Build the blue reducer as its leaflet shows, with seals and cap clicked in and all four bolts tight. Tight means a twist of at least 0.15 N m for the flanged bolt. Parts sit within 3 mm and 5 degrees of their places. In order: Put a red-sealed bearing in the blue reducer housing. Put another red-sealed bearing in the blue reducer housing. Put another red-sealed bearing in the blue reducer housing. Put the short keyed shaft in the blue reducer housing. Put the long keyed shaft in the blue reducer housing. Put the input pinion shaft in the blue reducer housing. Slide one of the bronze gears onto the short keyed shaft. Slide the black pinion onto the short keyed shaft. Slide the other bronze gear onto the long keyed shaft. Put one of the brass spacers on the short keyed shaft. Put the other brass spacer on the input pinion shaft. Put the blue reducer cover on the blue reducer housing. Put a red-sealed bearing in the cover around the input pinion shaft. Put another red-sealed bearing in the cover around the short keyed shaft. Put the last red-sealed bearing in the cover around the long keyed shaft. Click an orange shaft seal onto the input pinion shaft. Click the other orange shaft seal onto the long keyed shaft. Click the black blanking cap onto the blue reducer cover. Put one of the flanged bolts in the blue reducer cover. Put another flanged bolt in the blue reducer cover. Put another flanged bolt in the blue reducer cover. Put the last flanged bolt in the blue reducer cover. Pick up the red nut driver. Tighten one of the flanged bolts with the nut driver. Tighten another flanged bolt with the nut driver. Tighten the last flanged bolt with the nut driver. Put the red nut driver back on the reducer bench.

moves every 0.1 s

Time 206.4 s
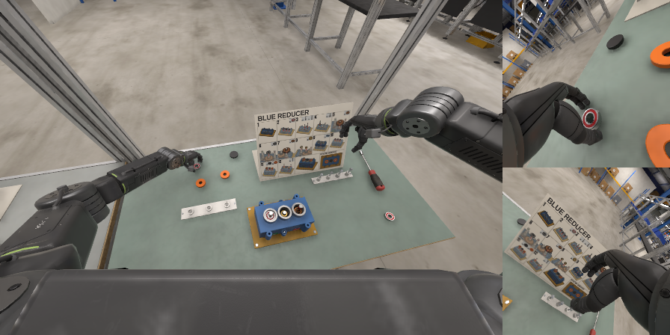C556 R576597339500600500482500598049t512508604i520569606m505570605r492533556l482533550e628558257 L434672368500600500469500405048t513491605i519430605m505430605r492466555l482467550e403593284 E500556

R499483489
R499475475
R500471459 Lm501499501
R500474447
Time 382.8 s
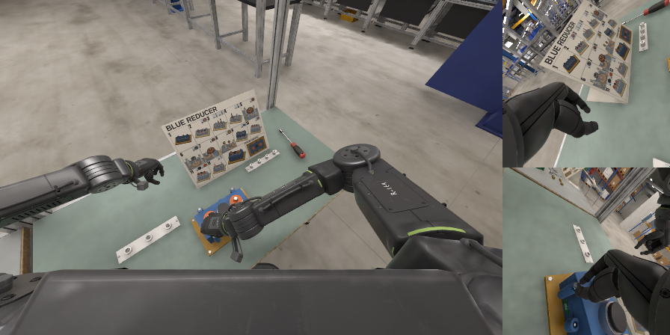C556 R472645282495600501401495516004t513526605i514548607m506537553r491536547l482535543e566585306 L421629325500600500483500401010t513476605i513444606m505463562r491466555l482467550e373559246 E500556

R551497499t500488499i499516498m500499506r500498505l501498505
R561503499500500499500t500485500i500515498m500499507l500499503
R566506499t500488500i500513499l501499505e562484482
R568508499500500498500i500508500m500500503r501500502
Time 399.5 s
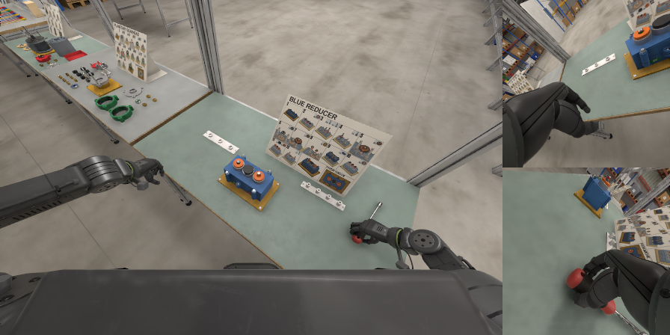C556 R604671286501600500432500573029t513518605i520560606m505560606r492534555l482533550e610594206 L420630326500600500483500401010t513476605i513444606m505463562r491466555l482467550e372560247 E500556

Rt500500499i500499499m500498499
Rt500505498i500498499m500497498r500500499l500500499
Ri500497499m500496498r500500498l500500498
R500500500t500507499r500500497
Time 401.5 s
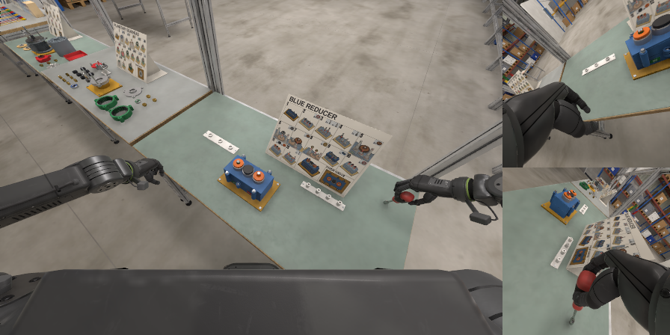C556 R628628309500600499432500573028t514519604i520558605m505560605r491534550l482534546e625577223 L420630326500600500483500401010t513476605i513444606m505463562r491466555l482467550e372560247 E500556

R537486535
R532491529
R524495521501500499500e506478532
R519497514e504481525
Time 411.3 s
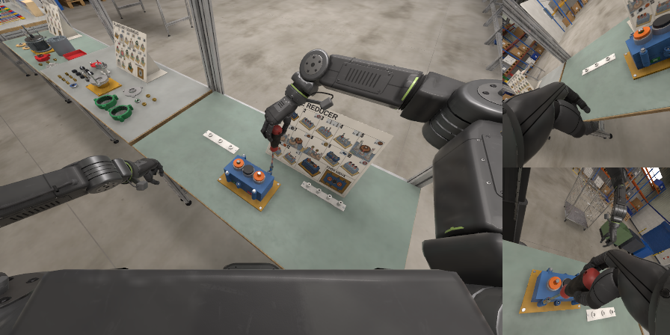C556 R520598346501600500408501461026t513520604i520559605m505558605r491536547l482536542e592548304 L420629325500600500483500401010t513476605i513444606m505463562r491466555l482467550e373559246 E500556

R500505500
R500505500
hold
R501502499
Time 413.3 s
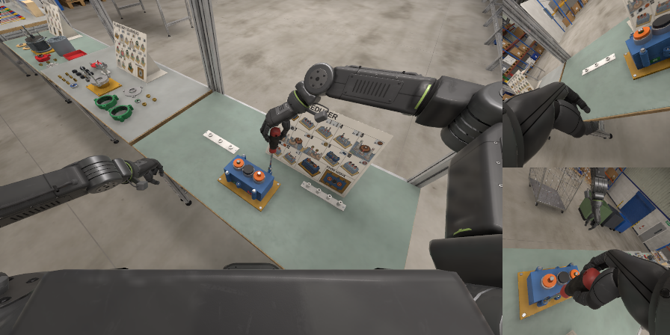C556 R520601347500600500400500498026t514520604i520559605m505558605r491536547l482536542e597546301 L420629325500600500483500401010t513476605i513444606m505463562r491466555l482467550e372559246 E500556

R502501500500526500500
R502501499500526501500e509486492
R502501499500526501500
R502501499500526500500
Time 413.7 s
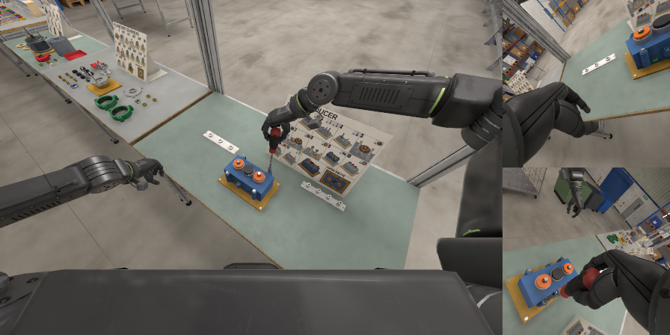C556 R520602347500600500404500528026t514520604i520559605m505558605r491536547l482536542e600543298 L420630325500600500483500401010t513476605i513444606m505463562r491466555l482467550e373559247 E500556

R502502499500525500500
R503501500500525500500e498478496
R503501500500525500500
R503501499500526500500
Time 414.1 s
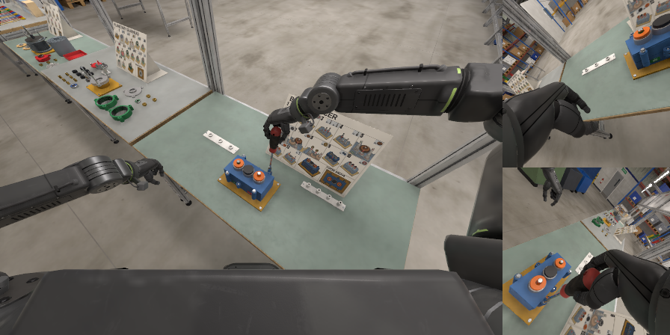C556 R521601348500600500415500553026t513520604i520559605m505558605r491536547l482536542e600535297 L420629325500600500483500401010t513476605i513444606m505463562r491466555l482467550e373559247 E500556

R502502499500524500500
R501502498501513500500
R501503499501500500500
R501504499500494500500
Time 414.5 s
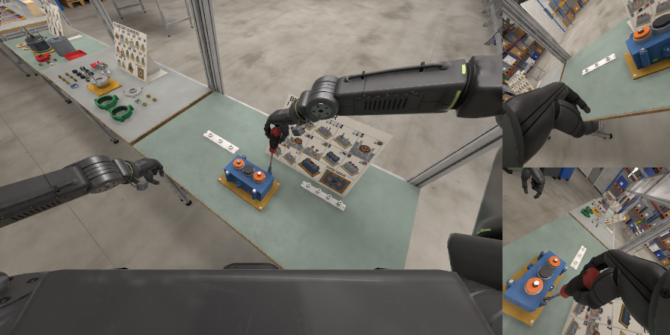C556 R521601348500600501423499564026t514520604i520559605m505558605r491536547l482536542e599531297 L420629325500600500483500401010t513476605i513444606m505463562r491466555l482467550e373559247 E500556

R501505499500494500500
hold
hold
R502504499
hold
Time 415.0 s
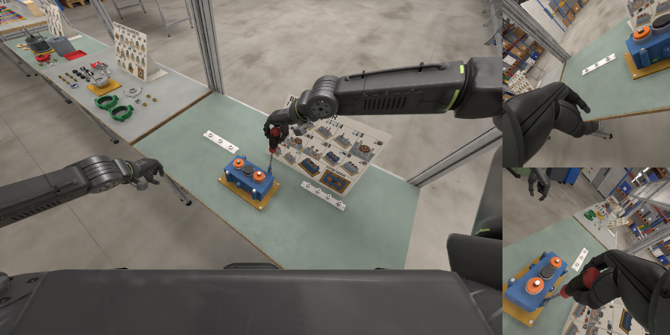C556 R520602348499600501421499561026t514520604i520559605m505558605r491536547l482536542e599532297 L420629325500600500483500401010t513476605i513444606m505463562r491466555l482467550e373559247 E500556

hold
R502500498
R501496498
R501496498
R501496499t501520494
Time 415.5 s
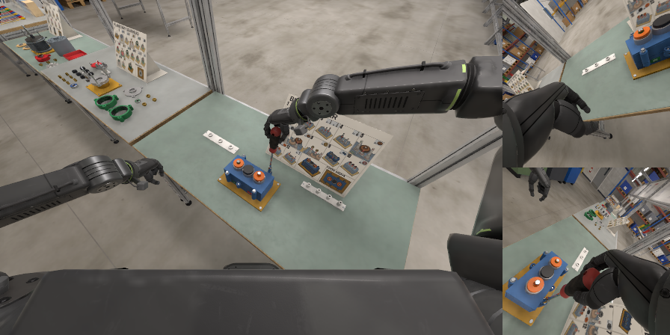C556 R521601347500600500421499561026t514520604i520559605m505558605r491536547l482536542e599532296 L420629325500600500483500401010t513476605i513444606m505463562r491466555l482467550e373559246 E500556

R501497499
hold
hold
hold
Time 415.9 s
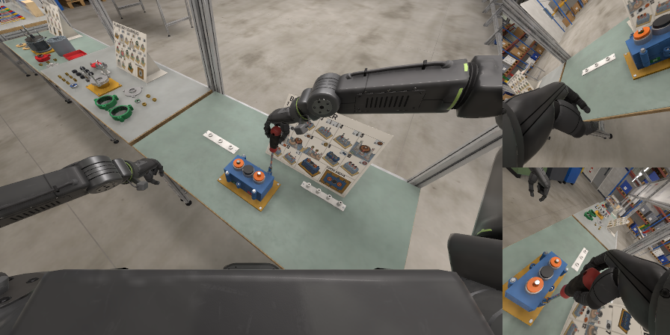C556 R521601347500600500421499561026t513520604i520559605m505558605r491536547l482536542e599532296 L420629325500600500483500401010t513476605i513444606m505463562r491466555l482467550e372559246 E500556

R501500499
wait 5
R501499498
R501500497
hold
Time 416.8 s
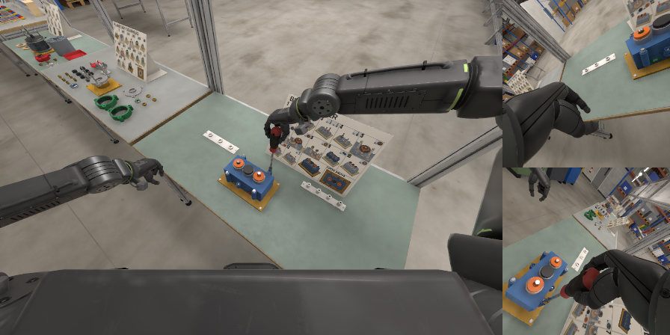C556 R521601347500600500421499561026t513520604i520559605m505558605r491536547l482536542e600532296 L420629325500600500483500401010t513476605i513444606m505463562r491466555l482467550e373559246 E500556

hold
hold
R500499498500503500500
R500499498500507500500
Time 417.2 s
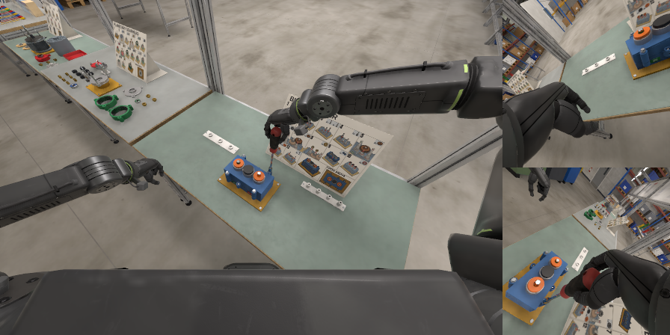C556 R521601347500600500421499562026t513520604i520559605m505558605r491536547l482536542e600532296 L420629325500600500483500401010t513476605i513444606m505463562r491466555l482467550e372559246 E500556

R500499498500509500500e495492501
R501499499500510500500
hold
hold
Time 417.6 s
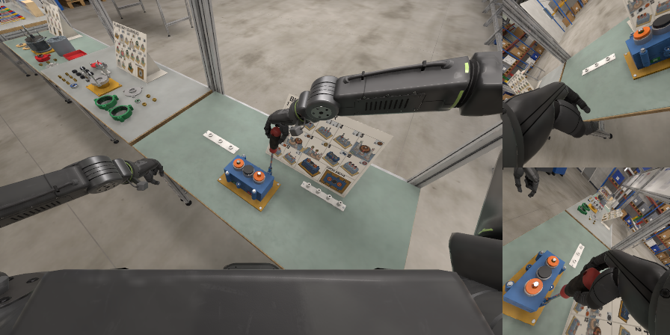C556 R521601347500600500428500569026t513520604i520559605m505558605r491536547l482536542e599530296 L420629325500600500483500401010t513476605i513444606m505463562r491466555l482467550e373559246 E500556

hold
hold
hold
R501500499500503500500
R501500499500505500500
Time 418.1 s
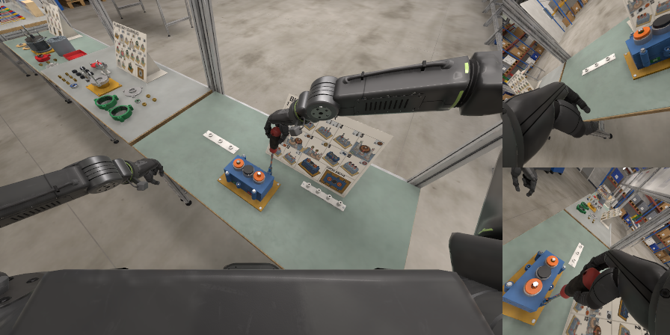C556 R521601347500600500429500570026t513520604i520559605m505558605r491536547l482536542e598530296 L420629325500600500483500401010t513476605i513444606m505463562r491466555l482467550e372559246 E500556

R501500499500507500500
R501500499500508500500
R501501499500508500500
R501501498500509500500
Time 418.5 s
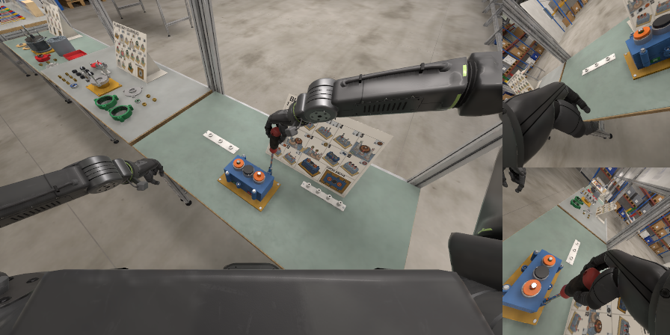C556 R521601347500600500435500576026t513520604i520559605m505558605r491536547l482536542e598530296 L420629325500600500483500401010t513476605i513444606m505463562r491466555l482467550e373559246 E500556

R501501498500513500500
R501501498500518500500
R501500498501522500500
R501500499501523500500e491499506
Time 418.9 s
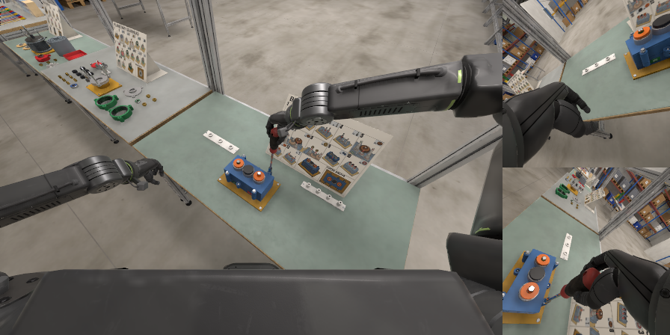C556 R521602347500600500452500588026t513520604i520559605m505558605r491536547l482536542e597530297 L420629325500600500483500401010t513476605i513444606m505463562r491466555l482467550e373559247 E500556

R502500499501524500500
R502500499500524500500
R501500498500524500500
R501500498500524500500
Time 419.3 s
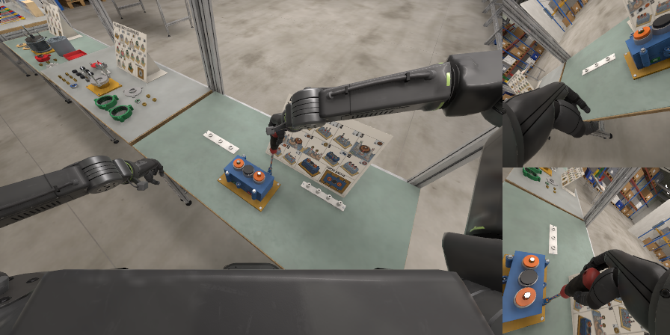C556 R521602347500600500477500597026t513520604i520559605m505558605r491536547l482536542e594530299 L420630325500600500483500401010t513476605i513444606m505463562r491466555l482467550e373559246 E500556

R501500498501523499500
R501499498501523499500e483497509
R501499498500523500500
R501499498500524500500
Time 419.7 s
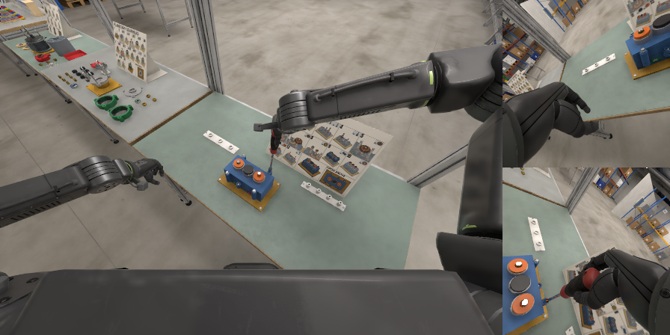C556 R521602346500600500504500600026t513520604i520559605m505558605r491536547l482536542e589530302 L420629325500600500483500401010t513476605i513444606m505463562r491466555l482467550e373559246 E500556

R501499498500524500500e477491508
R501499499500524500500e473485507
R501499498500524499500e470481506
R501499498500522499500e471482504
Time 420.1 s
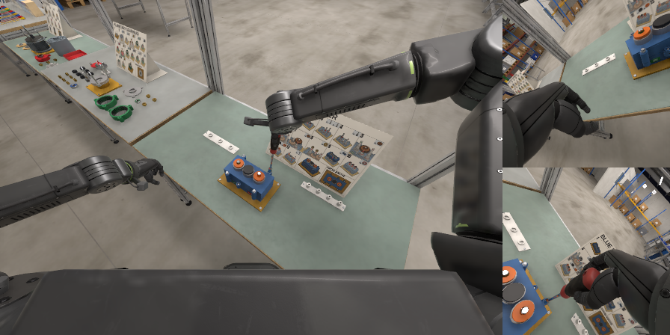C556 R521602346500600500531500595026t513520604i520559605m505558605r491536547l482536542e581526304 L420630325500600500483500401010t513476605i513444606m505463562r491466555l482467550e373559246 E500556

R501500499500511500500
R502501499500500500500
R502501499500494500500
R502502499500494500500
